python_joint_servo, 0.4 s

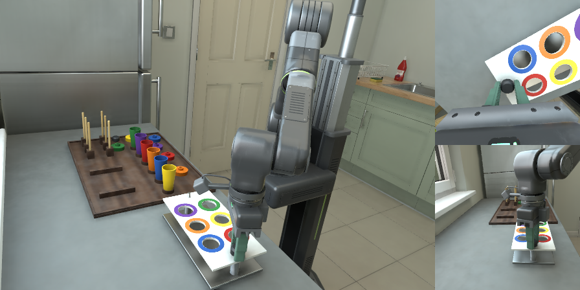R joints -47 48 71 0 62 71, 499 383 73, 0 0 -100, -40 -92 0, 29. Torso joints 455. Base. Camera 837 800 523, -49 -78 -39, -86 50 9
arm.servo_j([-0.829, 0.829, 1.236, 0.001, 1.074, 1.237])
arm.gripper.move(0.029)
torso.move(0.455)
base.move(0.000, 0.000, 0.000)

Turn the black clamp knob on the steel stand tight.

arm.servo_j([-0.828, 0.830, 1.235, 0.001, 1.075, 1.661])
arm.gripper.move(0.000)
